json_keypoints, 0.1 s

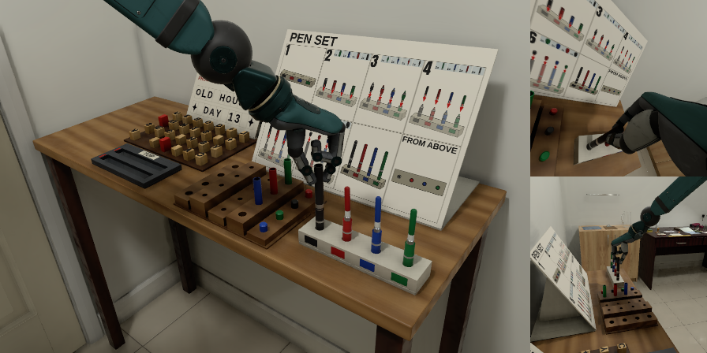R 656 -201 926, 5 -2 -100, 94 -34 6, 0, tips 16 36 124, 16 58 125, 6 45 62. Camera 322 -692 1257, 39 78 -48, 88 -48 -7
{"arm": {"points": [649.6, -198.9, 1045.9, 646.5, -197.9, 925.6, 665.5, -204.8, 926.7], "thumb": [16.0, 36.3, 124.3], "index": [15.9, 57.8, 125.2], "middle": [6.2, 45.3, 62.4]}}

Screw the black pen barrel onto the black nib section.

{"arm": {"points": [648.9, -199.4, 1044.3, 646.0, -198.5, 923.9, 664.7, -205.3, 925.1], "thumb": [18.2, 57.4, 116.3], "index": [19.8, 37.0, 116.4], "middle": [6.1, 45.4, 62.4]}}
